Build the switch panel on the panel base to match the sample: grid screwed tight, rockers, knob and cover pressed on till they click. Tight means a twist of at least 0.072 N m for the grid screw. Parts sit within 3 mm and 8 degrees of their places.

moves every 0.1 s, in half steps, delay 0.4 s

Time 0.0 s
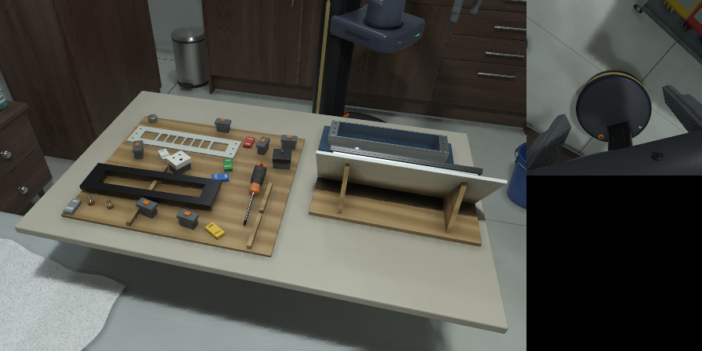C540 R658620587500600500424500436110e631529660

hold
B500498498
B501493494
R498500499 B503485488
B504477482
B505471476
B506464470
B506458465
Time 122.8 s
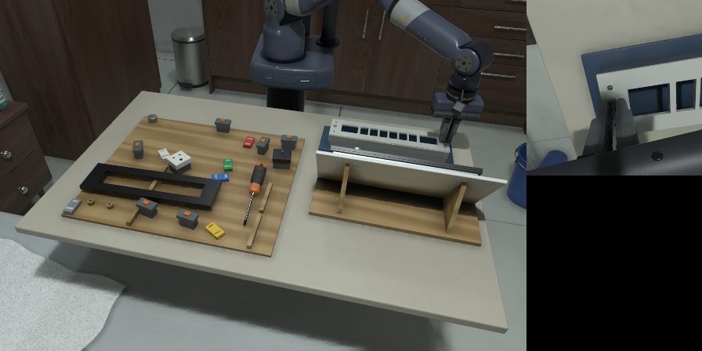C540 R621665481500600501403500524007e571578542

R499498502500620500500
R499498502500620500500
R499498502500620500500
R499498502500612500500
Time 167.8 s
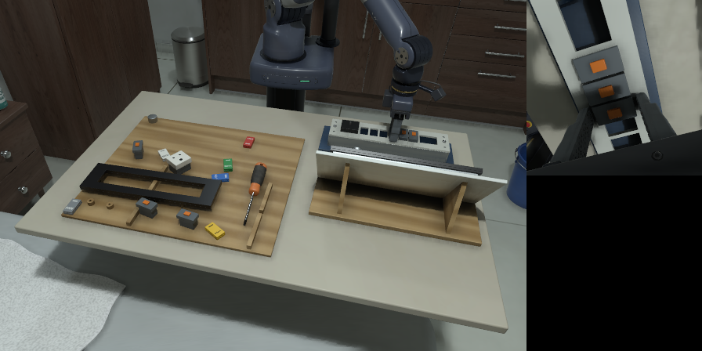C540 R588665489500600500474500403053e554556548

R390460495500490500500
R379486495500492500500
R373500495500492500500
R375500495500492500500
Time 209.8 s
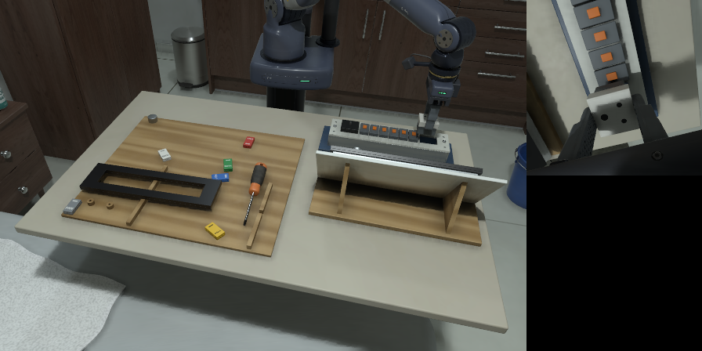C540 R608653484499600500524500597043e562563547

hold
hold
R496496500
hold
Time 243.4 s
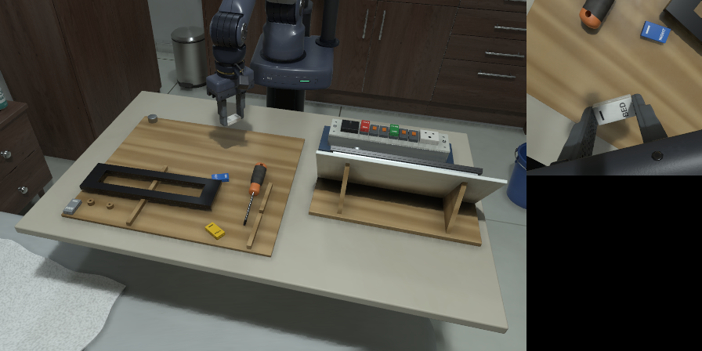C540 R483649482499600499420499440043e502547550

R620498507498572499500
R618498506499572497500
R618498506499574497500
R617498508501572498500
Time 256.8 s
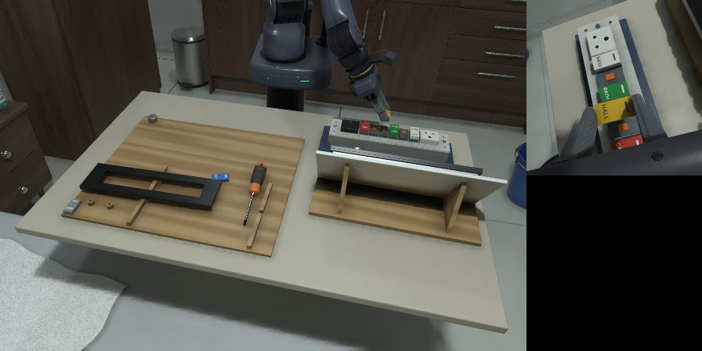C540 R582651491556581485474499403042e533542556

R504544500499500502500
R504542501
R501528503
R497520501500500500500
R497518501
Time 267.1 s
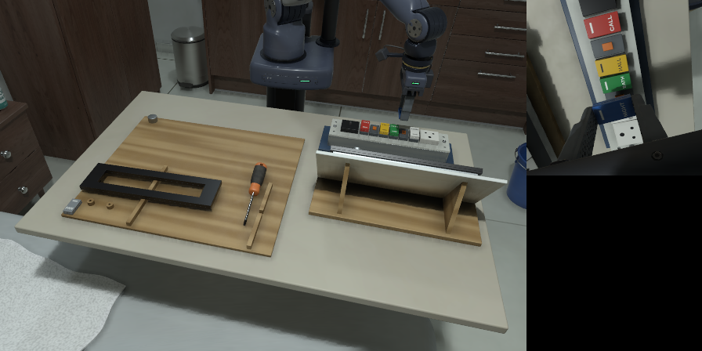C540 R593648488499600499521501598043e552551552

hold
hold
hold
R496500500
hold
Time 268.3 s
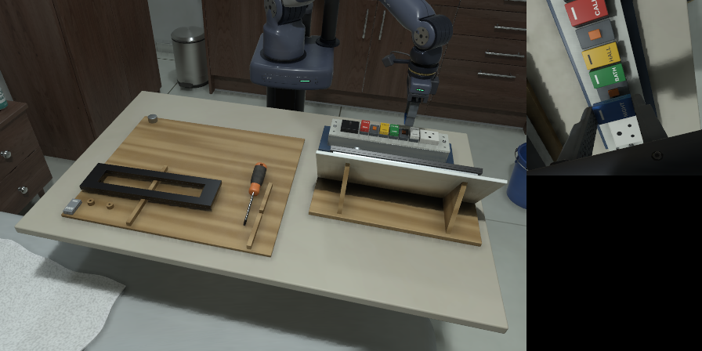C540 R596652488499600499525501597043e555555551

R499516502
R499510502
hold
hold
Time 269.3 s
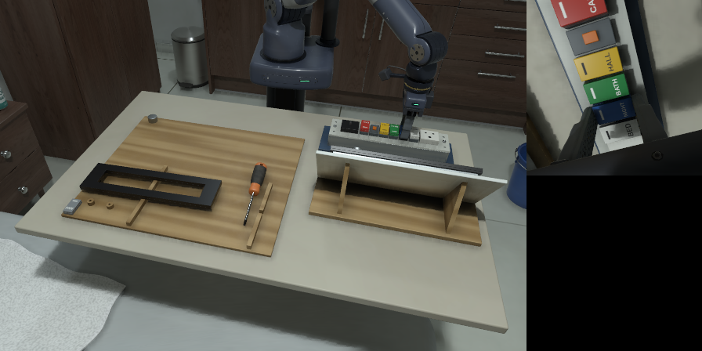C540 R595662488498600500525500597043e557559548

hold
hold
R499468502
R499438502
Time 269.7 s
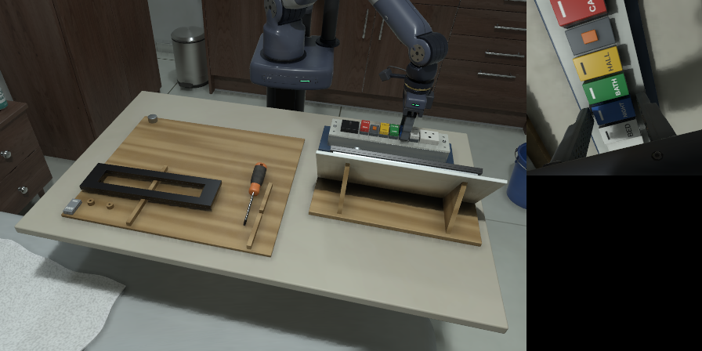C540 R595662488498600500525500597053e557559548

R499432502
R497448501
R497470501
hold
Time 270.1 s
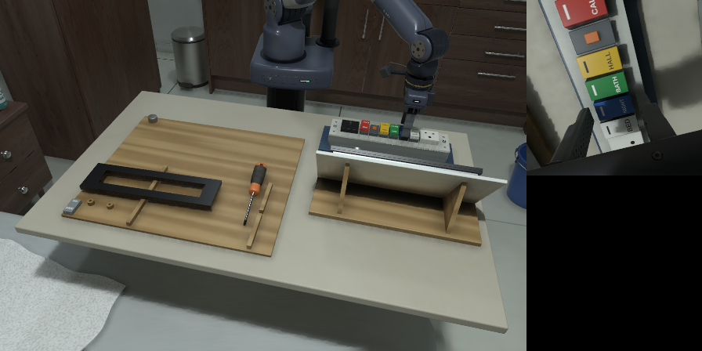C540 R595658488498600500525500597053e557558548

R499498502
hold
hold
hold
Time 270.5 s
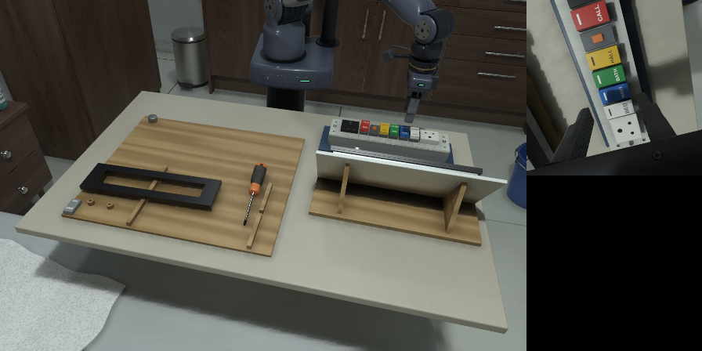C540 R595649488498600500525500597053e555553551

B500497500
B499487500
B497472500
B496459500
B495449501
B494443501
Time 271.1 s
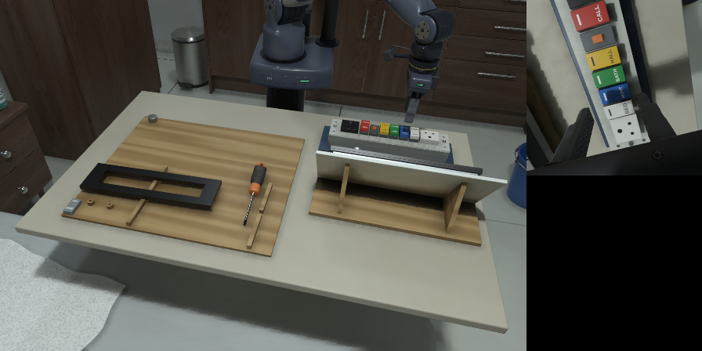C540 R594649488498600500525500597053e554554551

B494440500
B494442500
B495448501
B496458500
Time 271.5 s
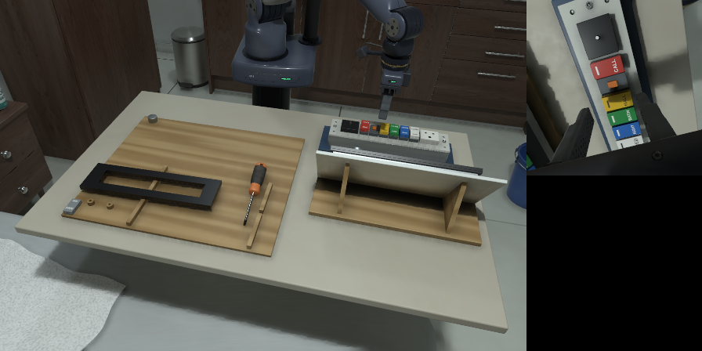C540 R576649493498600500525500597053e539553555

B497469500
B498483500
hold
hold
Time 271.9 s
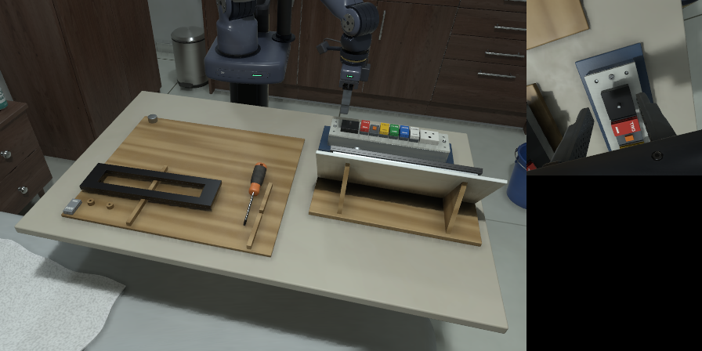C540 R553649498498600500524500597053e515554561

hold
hold
hold
R484498496498496499477
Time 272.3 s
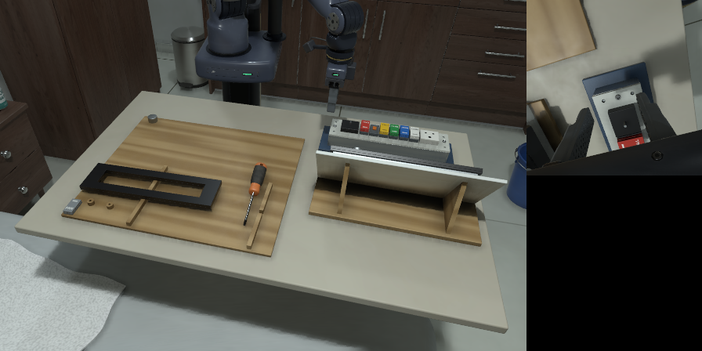C540 R547649500498600500525500597053e506554563

R470498490497492501500
R458498486496488500500
R449500482496486500500
R424500470493478502500
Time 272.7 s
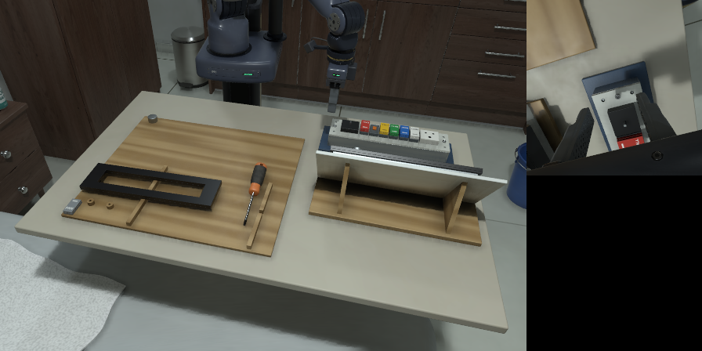C540 R546649499498600500524501597048e506553563

R400500460490470504500
R387498455487468506500
R387500455487468506500
R387500455489468506500
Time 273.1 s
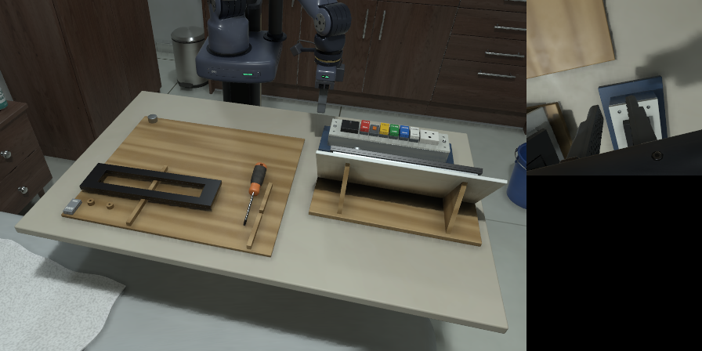C540 R534649495497600496512504599030e500551562

R386500457491466507500
R386500457490466509500
R387500455488468508500
R387498455487468510500
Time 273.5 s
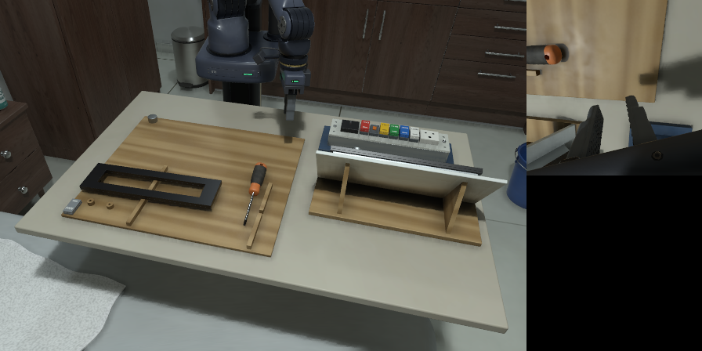C540 R510650485496599486487513598030e490548561

R387498455489468511500
R387500455489468511500
R387500455489470513500
R386500457489468513500
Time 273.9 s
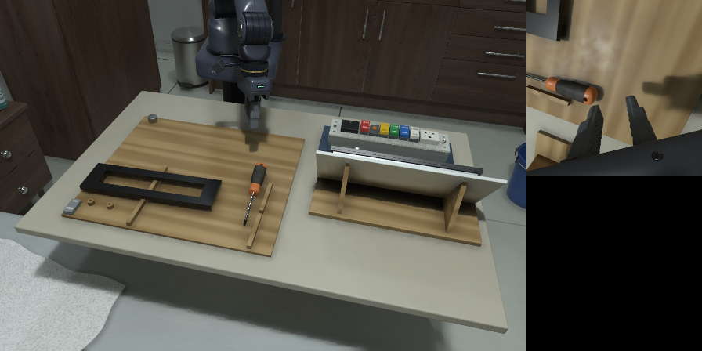C540 R489650476495598479466518592030e482548559

R387498455490468513500
R387500455490470515500
R390498456490470515500
R388498458490470515500
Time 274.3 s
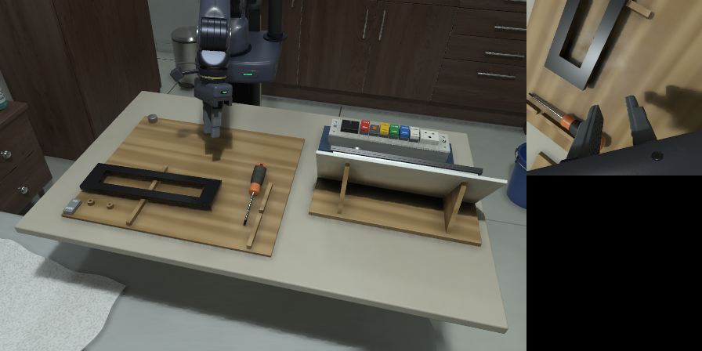C540 R465650466493595470444521580030e471550556

R388500458490470515500
R388500458489470517500
R388498456491470518500
R388498456491472518500
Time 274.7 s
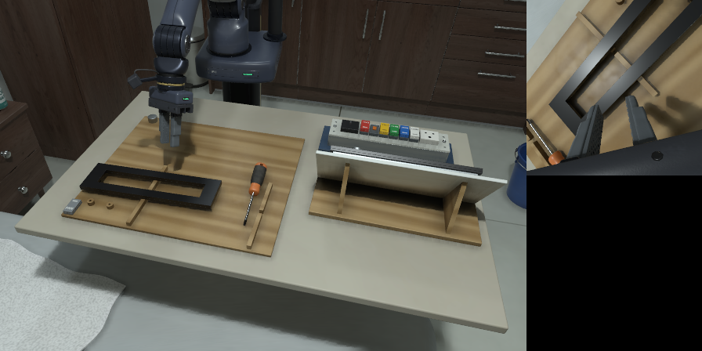C540 R437650455491591460423519560030e457556550

R390500456490472520500
R391508459489470522500
R401520463490472520500
R423540472492480514500
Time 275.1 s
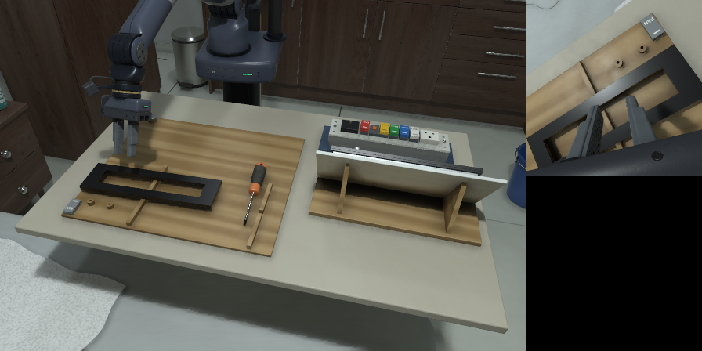C540 R413651445490587452409512541030e445566546

R452554481494490509500
R478554491
R493542497
R500524500
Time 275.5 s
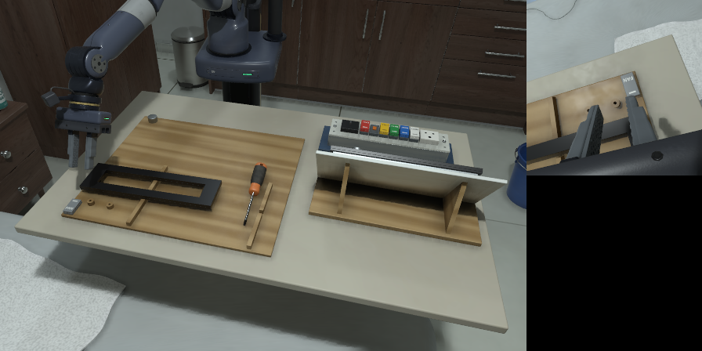C540 R392656436489583445402502521030e434582541

hold
hold
hold
hold
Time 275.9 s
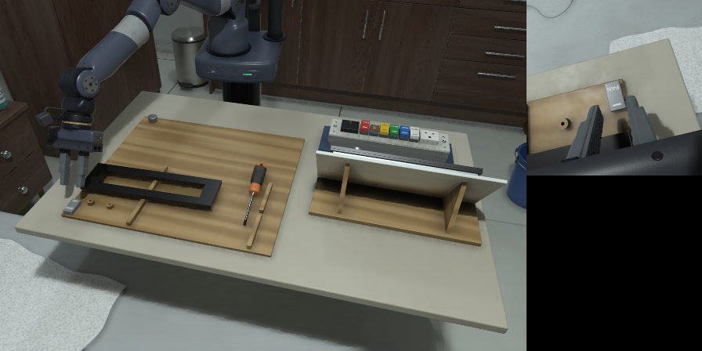C540 R389665435489582444402500520030e432589539

hold
R504498501
hold
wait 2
R497512490502500501500
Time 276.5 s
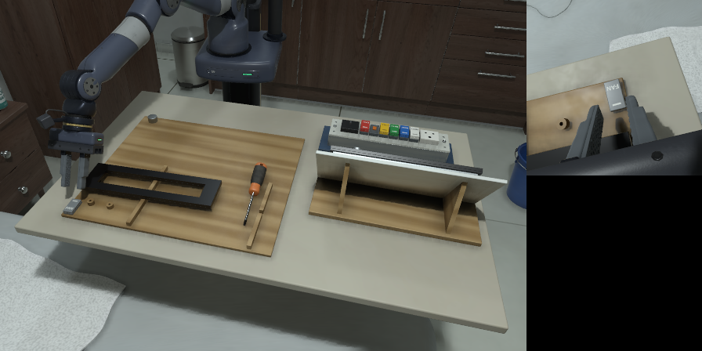C540 R389665435489582444402500520030e432590539

R495526479504498500500
R494532476
R495526481
R496524483
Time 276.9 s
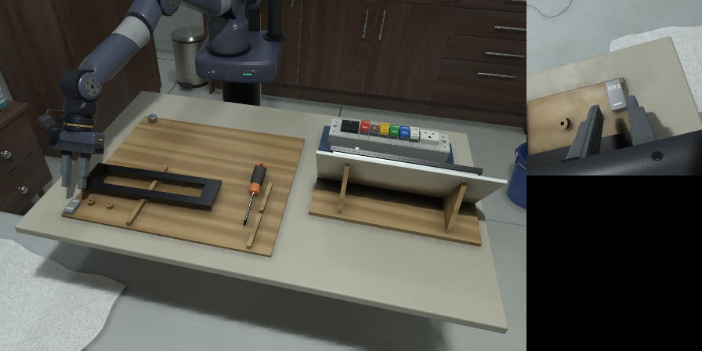C540 R389665435488582444402500520030e432589539

R499522487
R498512493
hold
R499498502
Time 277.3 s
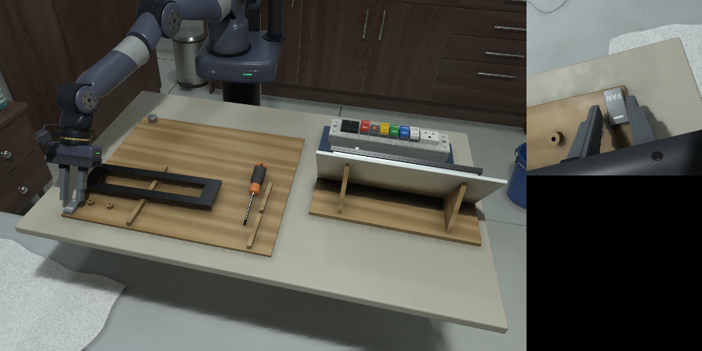C540 R388672430489583445402500519030e431603536

R501498503500500500471
hold
hold
hold
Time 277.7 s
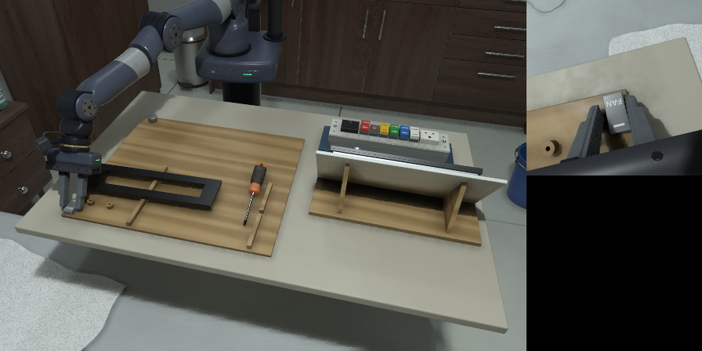C540 R388674428489583445402500519030e431613535

hold
hold
R501464503
R502428505
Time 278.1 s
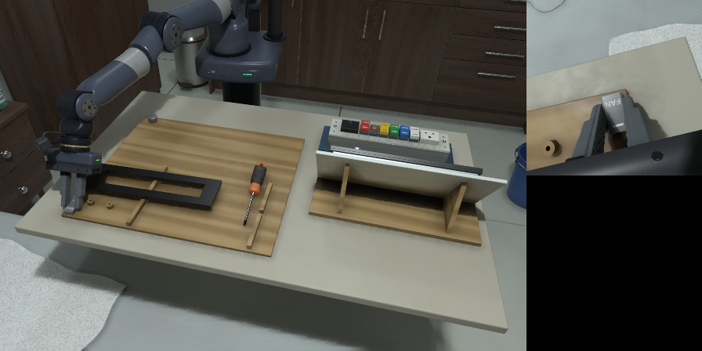C540 R388674428489583445402500519022e431613535

R510396513
R520394519
R535418531
R549454545
R556472554
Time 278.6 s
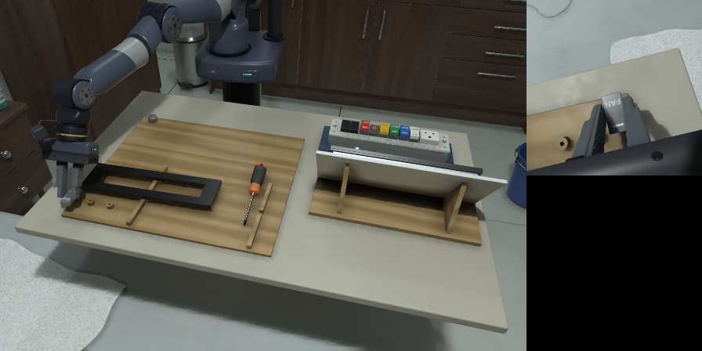C540 R389662429489583445402500519022e432600536

R568484566
R582498580
R592504588
R594506589
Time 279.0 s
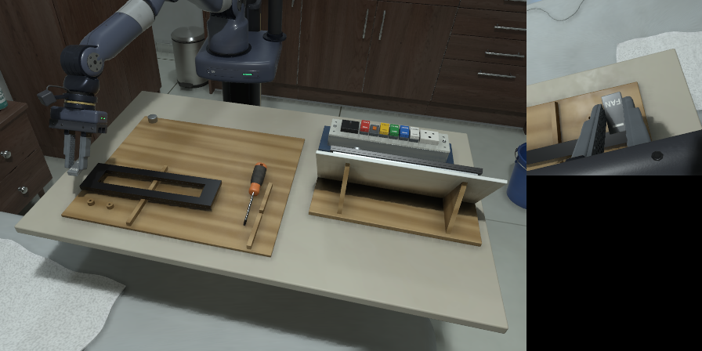C540 R396650436489583445402500519022e436581541

R592510588
R589518585503500499500
R575534571
R555552552
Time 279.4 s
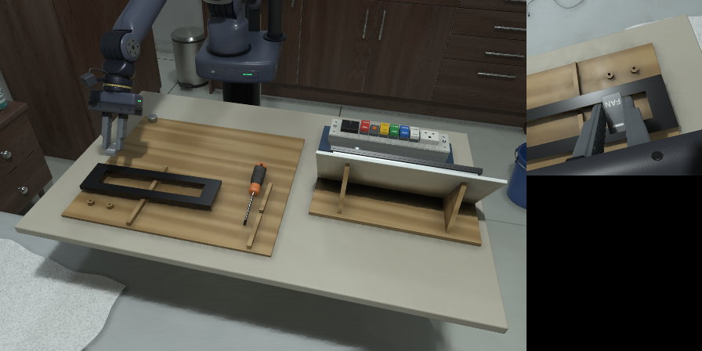C540 R414649452489583445402500520022e445559551

R532566532
R516572519
R505564509
R501552503
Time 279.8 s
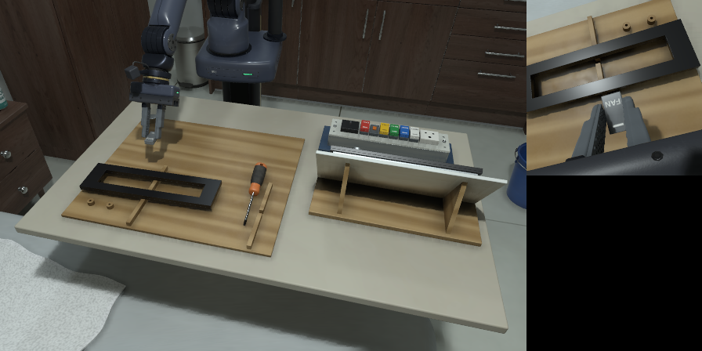C540 R433656470489583445402500520022e455548559

R501538503
R501530503
R499516502
R499506502
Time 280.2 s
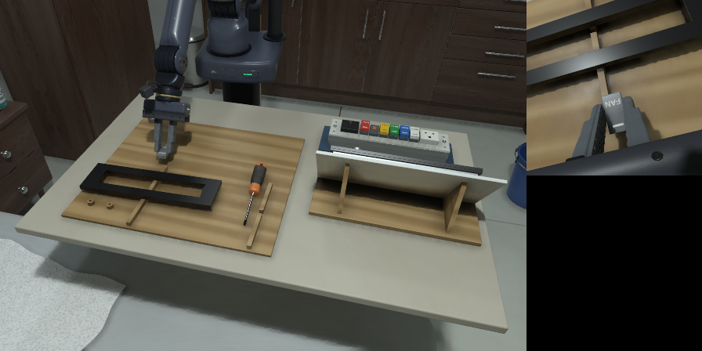C540 R435669472489583446402500520022e454553554

hold
hold
R499498502500500500514
R499498502500500500510
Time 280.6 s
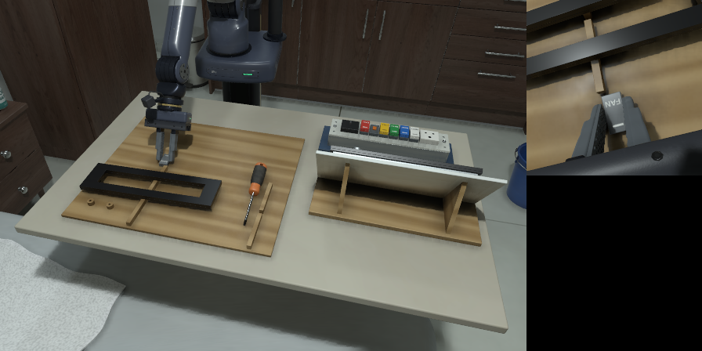C540 R435674472489583446402500520022e454557551

hold
hold
hold
hold
R499466502
